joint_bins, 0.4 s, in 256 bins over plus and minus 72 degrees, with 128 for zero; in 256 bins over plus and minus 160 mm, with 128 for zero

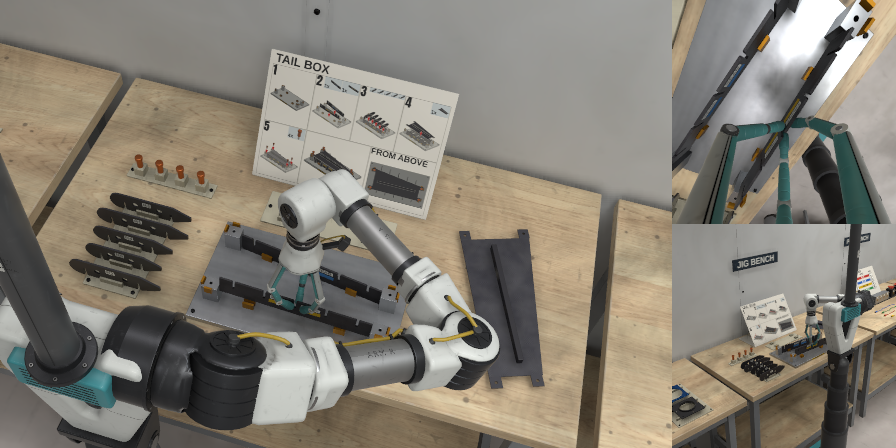R joints 57 57 -65 116 -104 97 53, 380 -206 76, -9 -1 -100, -100 -3 9, 9, tips 0 -5 198, 12 8 200, -12 7 199. Torso joints 479. Base. Camera -379 -410 1446, 57 11 -81, 27 -96 6

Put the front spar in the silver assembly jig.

126 128 127 127 126 126 127 0 128 128 128 128 128 128 128 128 128 128 128 128 128
